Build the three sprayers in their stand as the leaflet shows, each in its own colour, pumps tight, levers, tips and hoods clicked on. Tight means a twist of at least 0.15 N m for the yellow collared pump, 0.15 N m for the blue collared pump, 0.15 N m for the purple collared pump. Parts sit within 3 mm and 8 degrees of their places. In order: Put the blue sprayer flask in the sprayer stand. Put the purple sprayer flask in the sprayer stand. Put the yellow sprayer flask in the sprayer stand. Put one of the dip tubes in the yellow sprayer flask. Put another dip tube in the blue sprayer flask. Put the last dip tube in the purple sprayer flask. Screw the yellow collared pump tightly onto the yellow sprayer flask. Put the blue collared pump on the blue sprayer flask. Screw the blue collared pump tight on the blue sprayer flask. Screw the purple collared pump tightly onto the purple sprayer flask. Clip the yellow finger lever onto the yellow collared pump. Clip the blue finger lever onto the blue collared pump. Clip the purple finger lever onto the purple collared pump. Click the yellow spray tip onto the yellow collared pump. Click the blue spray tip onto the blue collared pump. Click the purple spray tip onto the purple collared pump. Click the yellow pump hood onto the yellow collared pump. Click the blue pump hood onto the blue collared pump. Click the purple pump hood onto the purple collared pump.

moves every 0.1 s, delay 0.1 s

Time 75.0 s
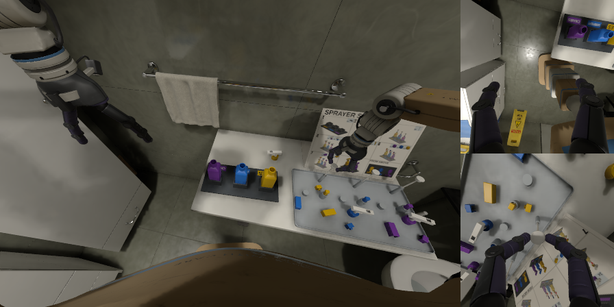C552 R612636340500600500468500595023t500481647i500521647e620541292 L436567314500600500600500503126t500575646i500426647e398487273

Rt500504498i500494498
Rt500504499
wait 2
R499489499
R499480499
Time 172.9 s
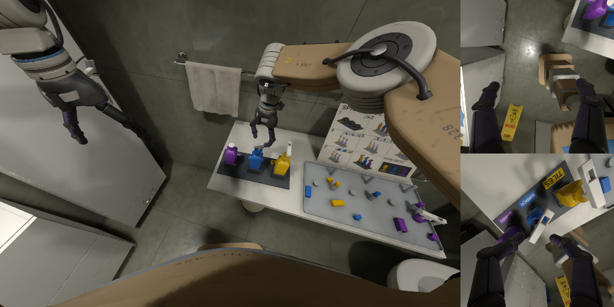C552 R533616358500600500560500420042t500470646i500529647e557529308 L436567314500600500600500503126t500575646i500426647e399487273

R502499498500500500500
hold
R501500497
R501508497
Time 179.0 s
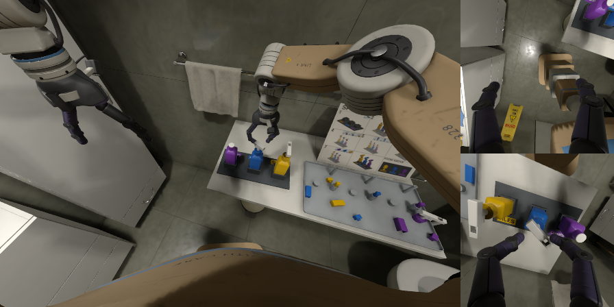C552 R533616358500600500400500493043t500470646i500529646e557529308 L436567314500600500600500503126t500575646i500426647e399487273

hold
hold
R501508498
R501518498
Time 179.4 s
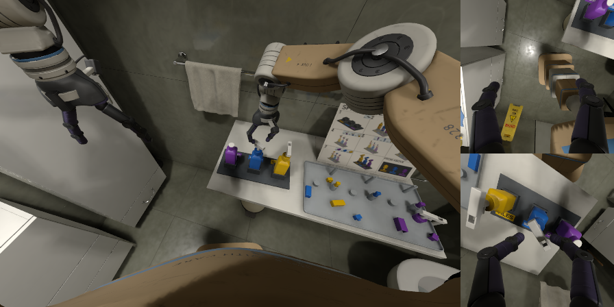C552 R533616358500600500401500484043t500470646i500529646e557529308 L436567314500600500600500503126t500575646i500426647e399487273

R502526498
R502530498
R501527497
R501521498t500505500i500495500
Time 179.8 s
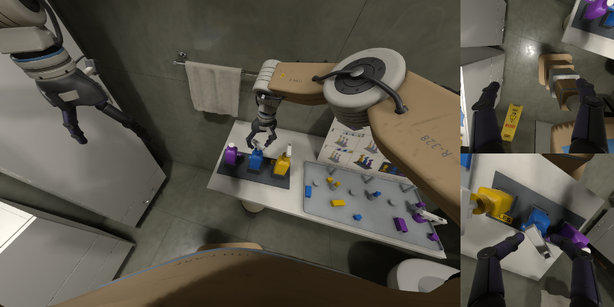C552 R533627358500600500401500485043t500470646i500529646e555537308 L436567314500600500600500503126t500575646i500426647e399487273

R501511498
R501503497t500505500i500495500
Rt500505500i500495500
Rt500501500i500495500
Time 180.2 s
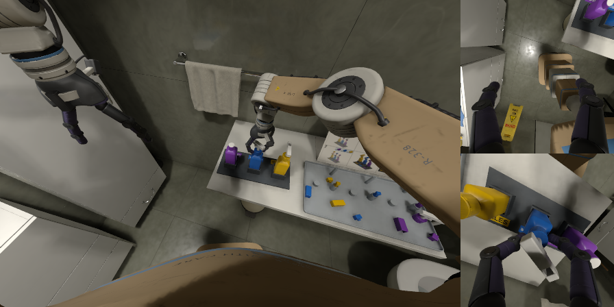C552 R533633358501600500401501484034t500475646i500525646e554542308 L436567314500600500600500503126t500575646i500426647e399487273

Rt500506498i500491498
Rt500517494i500476491
Rt500527488i500463481
R502498498500502501500t500529486i500461478
R502498498500515501500t500529487i500459478
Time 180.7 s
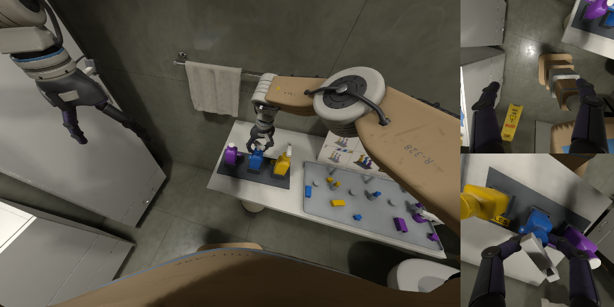C552 R533633358500600500401500485029t500477646i500523646e554542308 L436567314500600500600500503126t500575646i500426647e399487273

R501499497500528500500
R501499497500534499500
R501498497500533500500
R502498497501521500500
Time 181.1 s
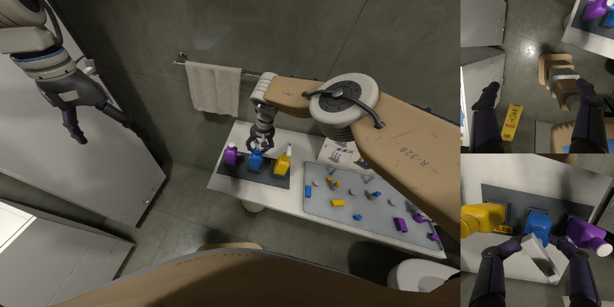C552 R533633358500600500402500518028t500478645i500523646e552544307 L436567314500600500600500503126t500575646i500426647e399487273

hold
R502498496500501500500
R502498496
hold
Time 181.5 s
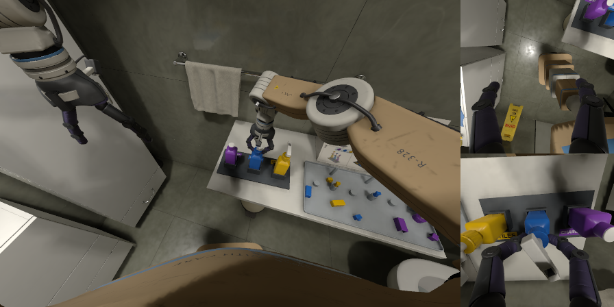C552 R533633358500600500407500536028t500478645i500522646e551545307 L436567314500600500600500503126t500575646i500426647e399487273

hold
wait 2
R502498496
hold
hold
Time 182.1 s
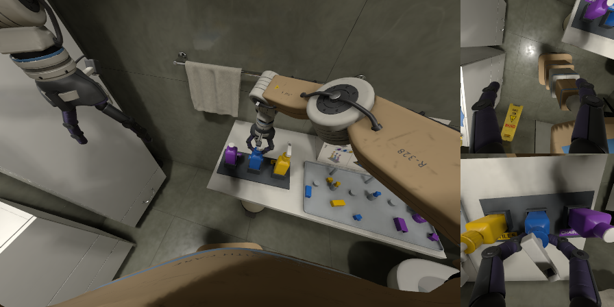C552 R533633358500600500407500536028t500478645i500523646e551545307 L436567314500600500600500503126t500575646i500426647e399487273

R502498497500511500500
R502498497500522500500
R501498496500526500500e496503498
R501498496500526500500
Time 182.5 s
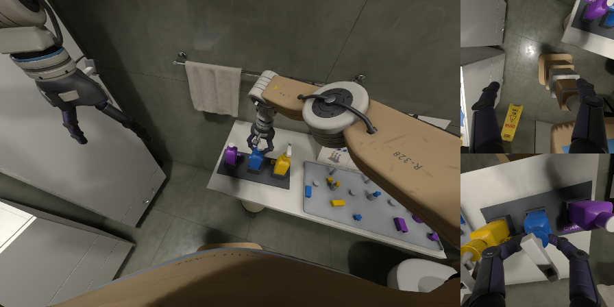C552 R533633358500600500416500554028t500478645i500522646e550547307 L436567314500600500600500503126t500575646i500426647e399487273

R502498496500526500500e500500500
R502498496501525500500e501501500
R502498497501516500500e500501500
R502498497500506500500
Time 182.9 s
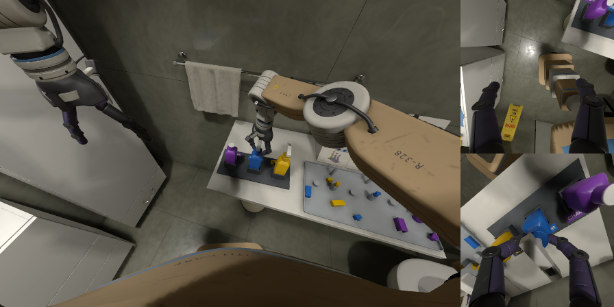C552 R533633358500600500440500580028t500478645i500522646e550547307 L436567314500600500600500503126t500575646i500426647e399487273

hold
hold
hold
R502499497t500527488i500461479
Rt500520493i500470487
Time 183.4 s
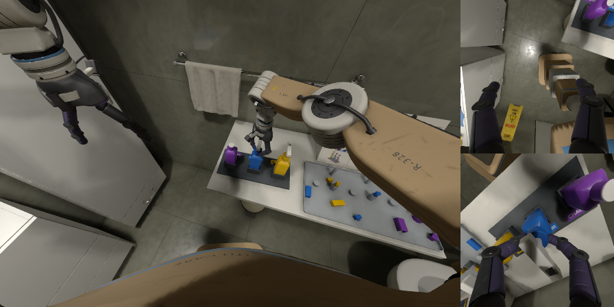C552 R533633358501600500441500581028t500478645i500522646e550547307 L436567314500600500600500503126t500575646i500426647e399487273

R501499496t500507498i500489497
Rt500499500i500501500
Rt500497500i500503500
Rt500496500i500505500
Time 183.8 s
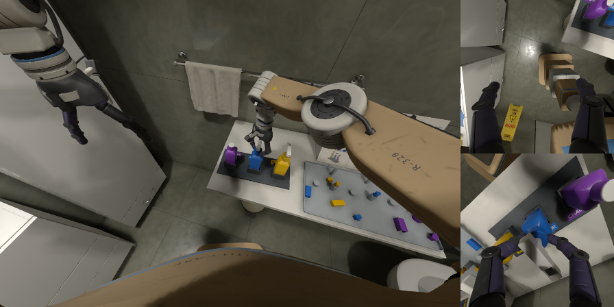C552 R533633358501600500442500581030t500476646i500523646e549547307 L436567314500600500600500503126t500575646i500426647e399487273

Rt500495500i500506500
Rt500496500i500504500
hold
R502497497
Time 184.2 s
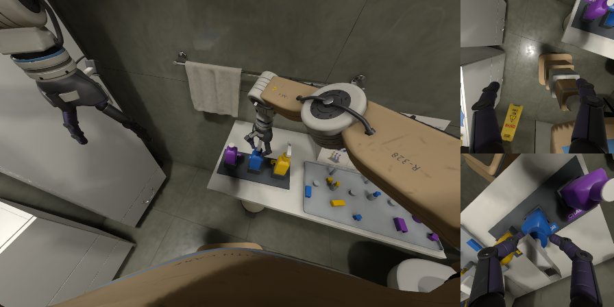C552 R533633358501600500442500582042t500470646i500529646e549547306 L436567314500600500600500503126t500575646i500426647e399487273

R502488497e507489503
R502477497
R503466496
R504461495
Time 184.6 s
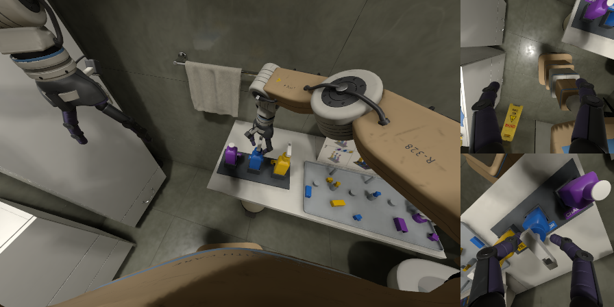C552 R533627358501600500442500582043t500470646i500530646e552542308 L436567314500600500600500503126t500575646i500426647e399487273

R511465493500497500500e522471505
R521474489499493500500t500499500i500501500e533471504
R535486484499488500500e549478503
R546495480499484501500t500499500
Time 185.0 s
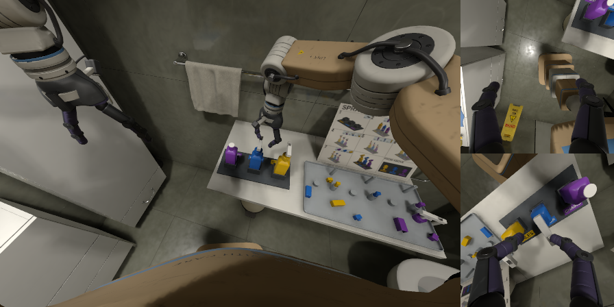C552 R539614356501600501436500577044t500469646i500530646e563530309 L436567314500600500600500503126t500575646i500426647e399487273

R553498477499481501500i500501500
R557499476499479500500
R557499476499478500500
R558501475499478500500
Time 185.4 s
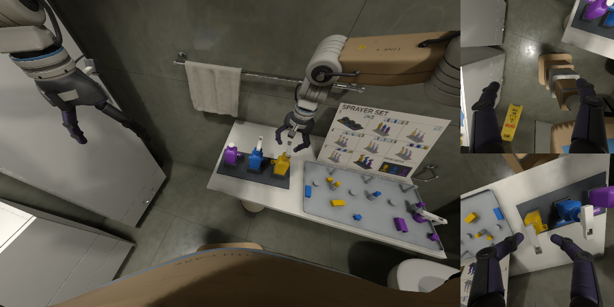C552 R561613347500600501417500556045t500469646i500531646e589524307 L436567314500600500600500503126t500575646i500426647e398487273

R556507477500479500500
R555514478499480499500e539503480
R554518478499480499500
R554519477500480500500e535513477
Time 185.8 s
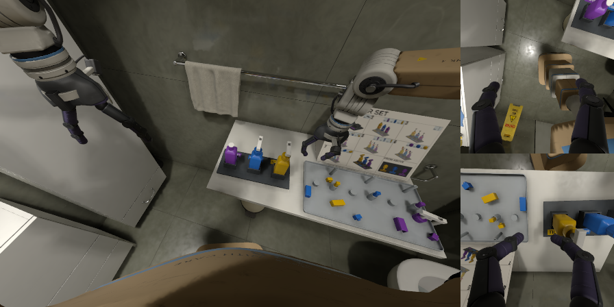C552 R584618337500600500404500528045t500469646i500531646e610524298 L436567314500600500600500503126t500575646i500426647e398487273

R554520477500480500500e535517474
R554519477500480499500e532520473
R554519478500479499500e529521472
R554519478500479499500e525518472
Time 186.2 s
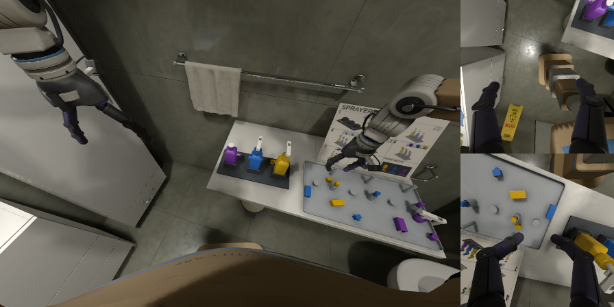C552 R608627328500600500400500499045t500469646i500531646e626531286 L436567314500600500600500503126t500575646i500426647e398488273

R554520478500479499500e520519474
R552519478500480500500e515514477
R553519478500480500500e512513479 Le501501502
R553519478501480499500
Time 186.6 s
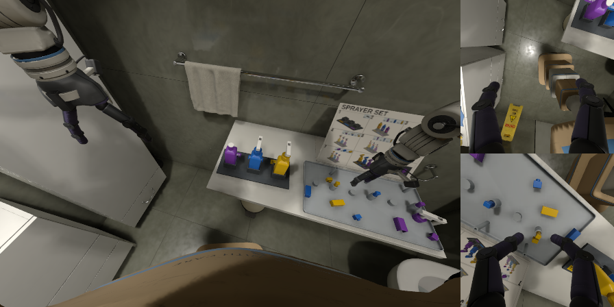C552 R631636319499600500405499469045t500469646i500531646e635538274 L435567314500600500600500503126t500575646i500426647e398487273

R553518479501479499500
R553519478501479499500
R547516481501482499500e501515498
R542514483501483499500e499518502
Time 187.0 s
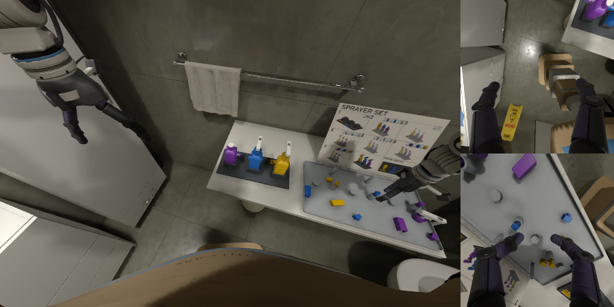C552 R654645310499600500418499443045t500469646i500531646e638542268 L435567314500600500600500503126t500575646i500426647e398487273

R531510487501487499500e497513504
R521506491501492499500
R510502495500496499500
hold
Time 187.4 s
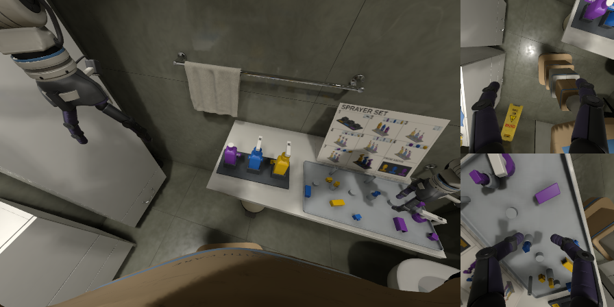C552 R666650305499600500428499430045t500469646i500531646e637548269 L435567314500600500600500503126t500575646i500426647e398487273

hold
hold
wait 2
R497498500
R496499501
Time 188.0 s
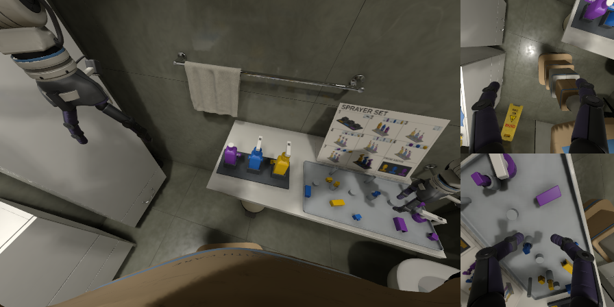C552 R666650305500600500429500430045t500469646i500531646e637548269 L435567314500600500600500503126t500575646i500426647e398487273

R496499500
hold
hold
hold
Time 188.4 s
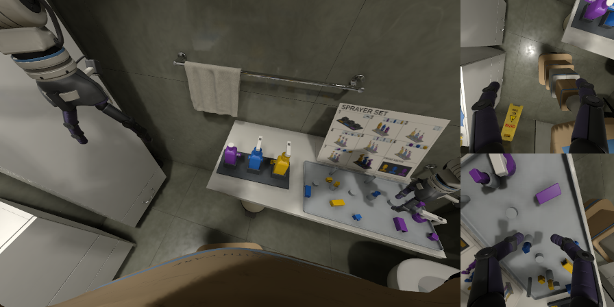C552 R665650306500600500429500430045t500469646i500531646e637548269 L435567314500600500600500503126t500575646i500426647e398487273

B499497500
B496490500
B492479501
B489469501
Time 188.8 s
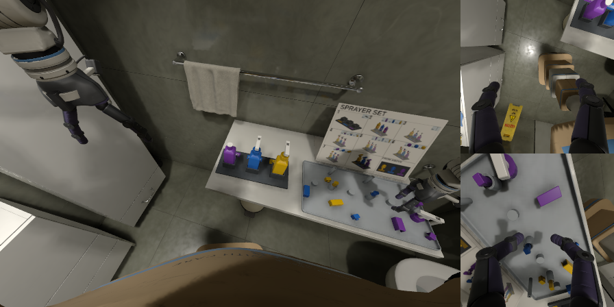C552 R666649306500600500429500430045t500469646i500531646e637548269 L436567314500600500600500503126t500575646i500426647e398487273

R503500498 B487462501
B485457501
B485456501
B485457501
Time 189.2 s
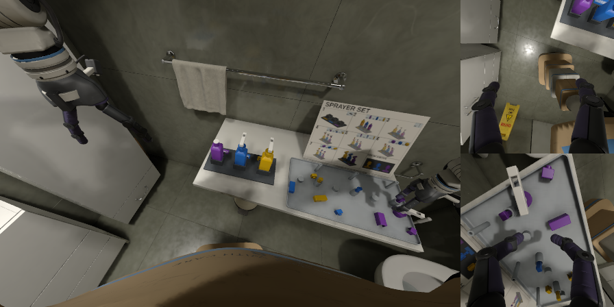C552 R666650306500600500429500430045t500469646i500531646e634548270 L436567314500600500600500503126t500575646i500426647e395487274

B487464501
B489470501
B494482501
hold
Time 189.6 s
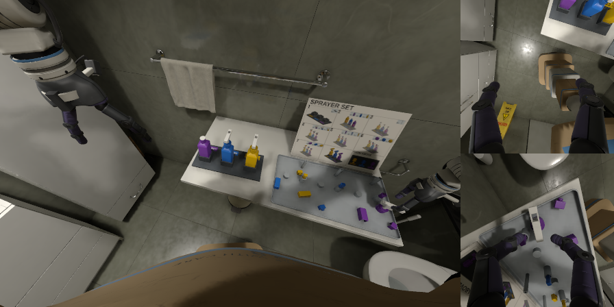C552 R665650306499600500429500430045t500469646i500531646e634548270 L435567314500600500600500503126t500575646i500426647e395488274

hold
hold
hold
hold
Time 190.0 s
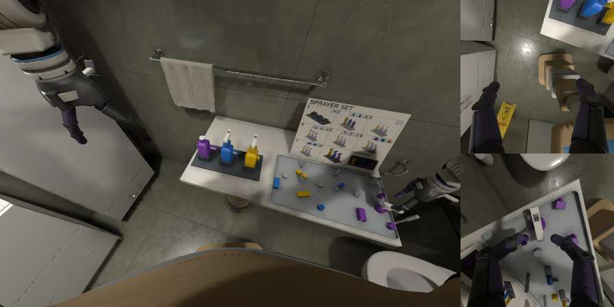C552 R666649306500600500429500430045t500469646i500531646e637548269 L435567314500600500600500503126t500575646i500426647e398488273

hold
hold
hold
hold
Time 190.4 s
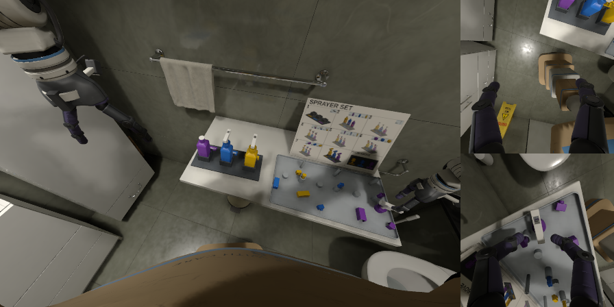C552 R665650306500600500429500430045t500469646i500531646e636548269 L435567314500600500600500503126t500575646i500426647e398487273

hold
R497498498
R494498497500501499500
hold
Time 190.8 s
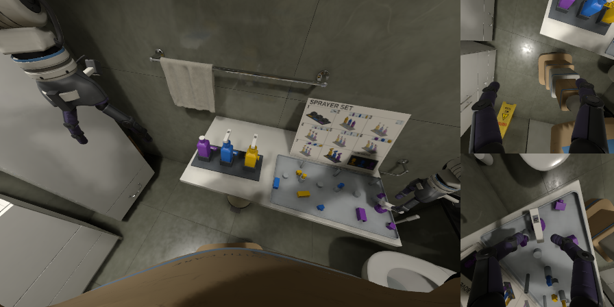C552 R665650306500600500429500430045t500469646i500531646e637548269 L435567314500600500600500503126t500575646i500426647e398487273

R497498498
hold
hold
R498507498500499501500
R497515498
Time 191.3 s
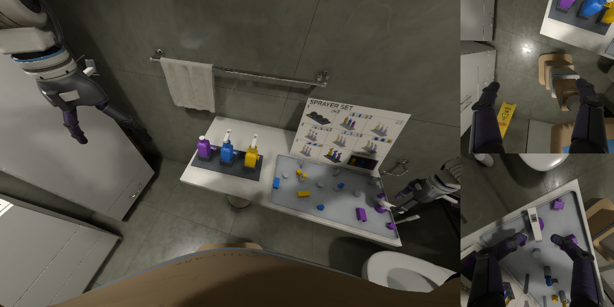C552 R664650305500600500428500431045t500469646i500531646e637548268 L435567314500600500600500503126t500575646i500426647e398487273

R497520499
R498522499
R498523499
R499521499
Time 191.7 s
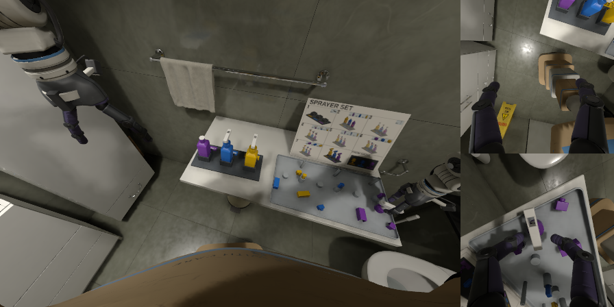C552 R664659305499600499429499430045t500469646i500531646e635554271 L435567314500600500600500503126t500575646i500426647e398487273

R499518499
R499514498
R499508498
hold
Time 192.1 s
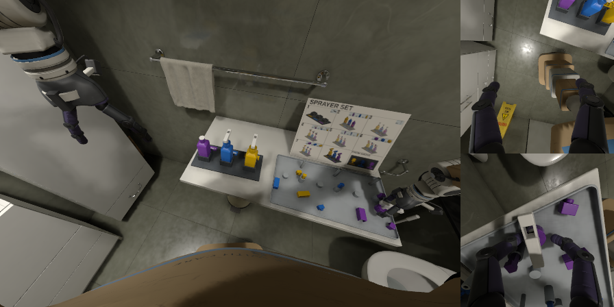C552 R663667305499600500429499430045t500469646i500531646e630561274 L435567314500600500600500503126t500575646i500426647e398487273

hold
Rt500505500i500495500
hold
Rt500505500i500495500
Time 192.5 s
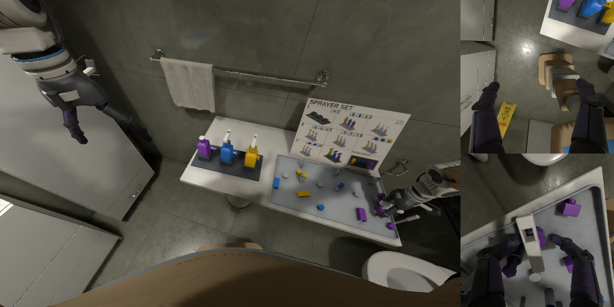C552 R664668305499600500429499430041t500471646i500529646e630562275 L435567314500600500600500503126t500575646i500426647e398487273

Rt500505500i500495500
Rt500505500i500495500
Rt500502500i500495500
Rt500503499i500495499
Rt500508497i500488496
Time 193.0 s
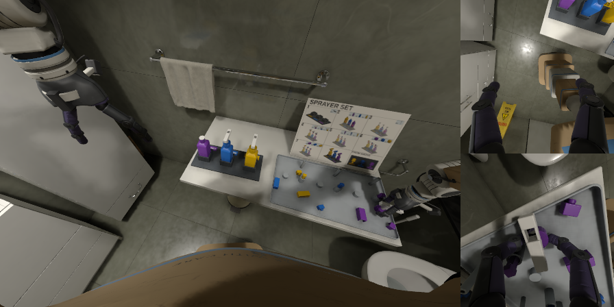C552 R664668305499600500429499430032t500476646i500524647e630562275 L435567314500600500600500503126t500575646i500426647e398487273

Rt500513495i500481493
Ri500481493
Rt500513496i500480493
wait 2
R499487499
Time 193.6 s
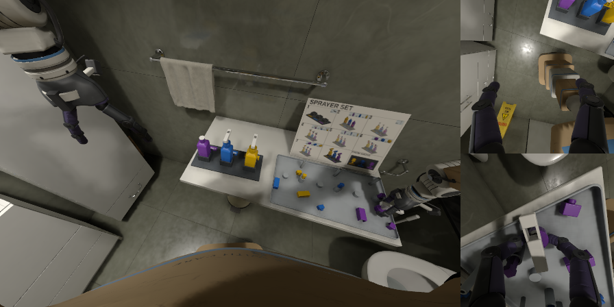C552 R664668305499600500429499430029t500477645i500523646e630562275 L435567314500600500600500503126t500575646i500426647e398487273

R499476499
R498465499
R495461500500498500500
R485466503500494500500
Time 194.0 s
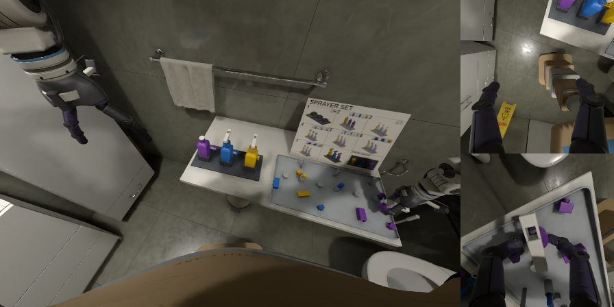C552 R664660305500600500429500430029t500477645i500523646e634555271 L435567314500600500600500503126t500575646i500426647e398487273

R474475508500489500500
R461485513500483501500
R452492517499479501500
R451496517499478500500
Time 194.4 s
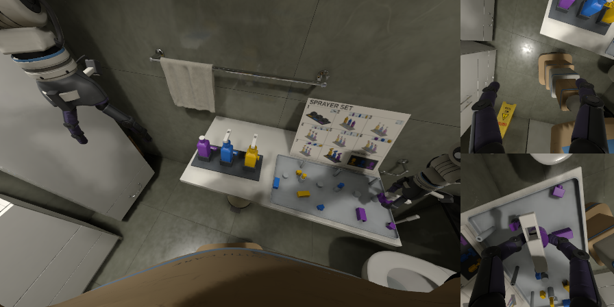C552 R654650309500600501441500420029t500477645i500523646e638546267 L435567314500600500600500503126t500575646i500426647e398487274

R455497515500480500500
R466498512500485501500e491496515
R476498508500490501500
R488498503500495500500
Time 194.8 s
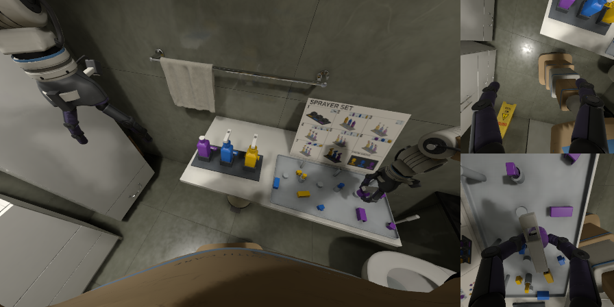C552 R636649316500600500466500406029t500477645i500523646e635545273 L435567314500600500600500503126t500575646i500426647e398487273

hold
hold
hold
R499498499
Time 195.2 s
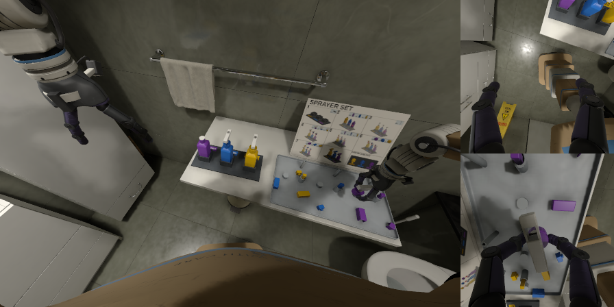C552 R633649317500600500470500405029t500477645i500523646e634545274 L435567314500600500600500503126t500575646i500426647e398487273

B501501501
B505506510
B513516525
B521527542
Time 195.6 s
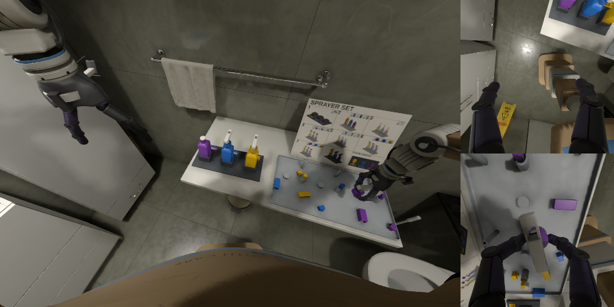C552 R632650318499600500470500405029t500477645i500523646e633545275 L435567314500600500600500503126t500575646i500426647e397488274

B527535555
B530540562
B531542564
B530540561
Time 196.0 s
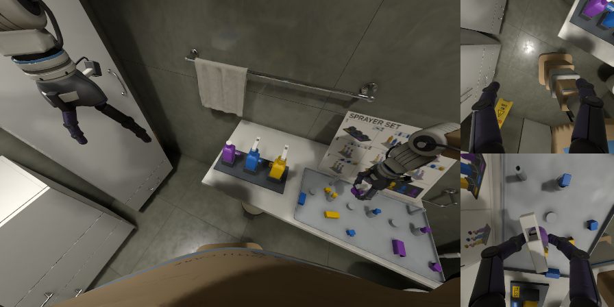C552 R632649318500600500470500405029t500477645i500523646e634545274 L434568315500600500600500503126t500575646i500426647e397488273

B524532549
B517522534
B509510516
hold
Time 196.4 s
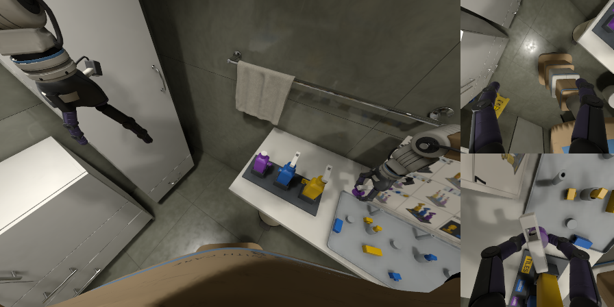C552 R634649316500600499470500405029t500477645i500523646e637545273 L436568313500600500600500503126t500575646i500426647e399487272

hold
hold
hold
hold
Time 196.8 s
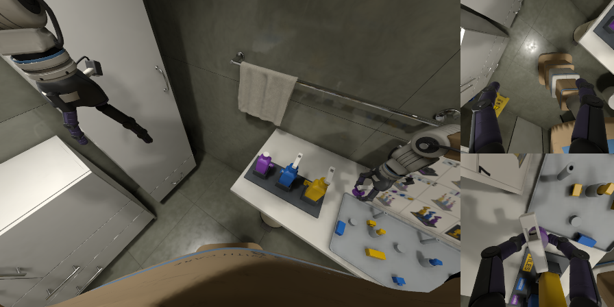C552 R633650317500600500470500405029t500477645i500523646e634545275 L435567314500600500600500502126t500575646i500426647e397487274

hold
hold
hold
hold
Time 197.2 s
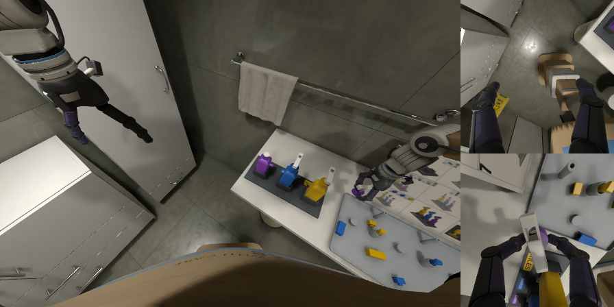C552 R633649317500600500470500405029t500477645i500523646e635545274 L435567314500600500600500503126t500575646i500426647e398487273

hold
R492493507500496500500
R484487516500492500500
R475480526500487500500
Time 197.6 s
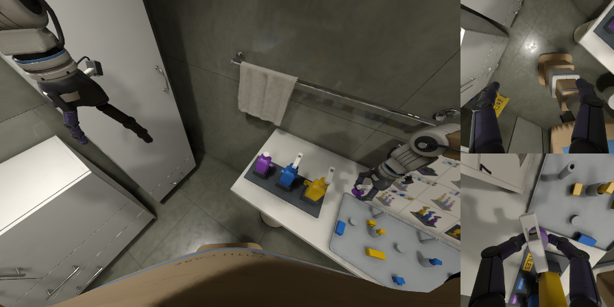C552 R632649318500600500472500404029t500477645i500523646e634545275 L435567314500600500600500503126t500575646i500426647e398488274

R468474532501483499500
R462470534501481499500
R457468535500479499500
R453467534500477500500
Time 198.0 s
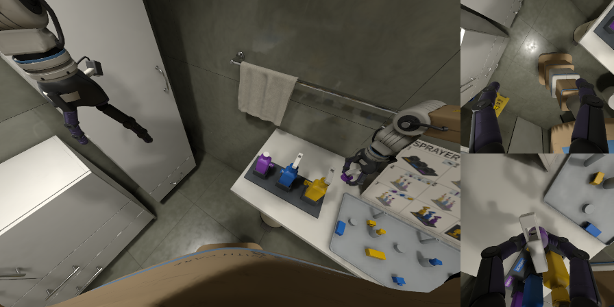C552 R620639331500600501494501400029t500477645i500523646e627541285 L435567314500600500600500503126t500575646i500426647e398488273

R452468530500477500500
R450469526500477499500
R447470524500476499500
R444471520500475499500
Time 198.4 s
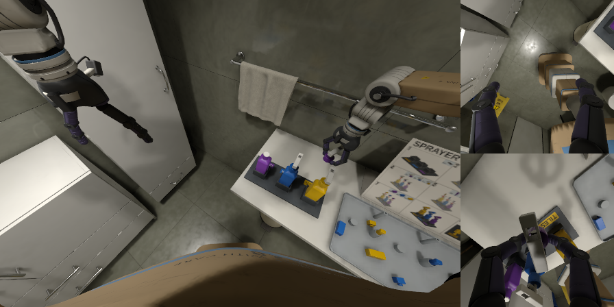C552 R600626345501600501528501404029t500477645i500523646e614534297 L436567314500600500600500503126t500575646i500426647e398487273

R444473515501476500500
R442478511501476500500e456485516
R443486507500477500500
R443500503500477499500
